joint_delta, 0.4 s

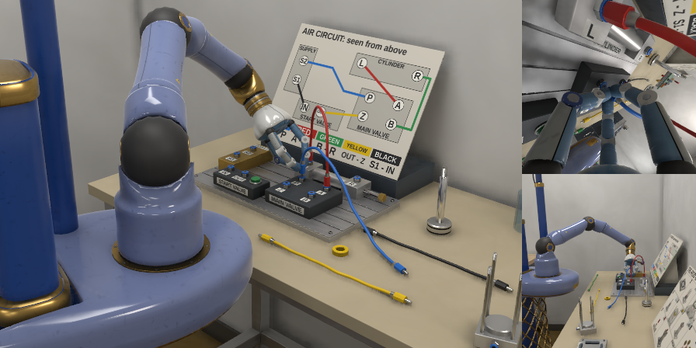R joints -67 65 -32 68 -11 75 126, 497 281 78, 24 -68 -69, 16 -68 72, 2, tips 0 -4 144, 10 4 145, -12 4 145. Torso joints 580. Base. Camera -334 -1049 731, 44 80 -40, 87 -49 0

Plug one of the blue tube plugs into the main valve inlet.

R501504501500501496501498t500507496i487493492m513495493 B500500500
